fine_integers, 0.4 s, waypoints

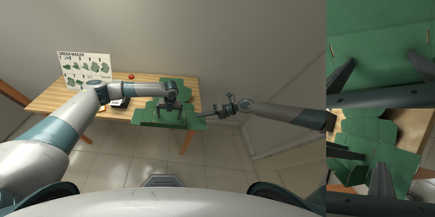R 538 -240 871, 25 71 -66, 12 -70 -70, 0. L 550 -40 835, 2 0 -100, -9 -100 0, 125. Base. Head 0 52. Camera 128 -2 1469, 61 0 -79, 0 -100 0
53825,-23974,87063,-23232,-161,-3503,0,54979,-3974,83488,31378,-1418,277,12480,0,0,0,10,9069

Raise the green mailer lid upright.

63163,-26385,86954,-22254,-309,-3188,0,54614,-4029,82648,31036,-1534,3575,12504,5,-2,-2,-6,9069
